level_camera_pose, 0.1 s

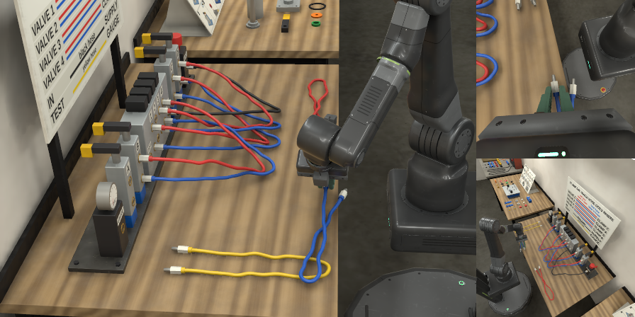R 155 989 1404, 13 86 49, 97 0 -25, 15. Base. Camera 1025, -3 54 84, 100 5 0
R539747601513586549597500475015 B500500500

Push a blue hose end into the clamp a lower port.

R539742601513586549597500475000
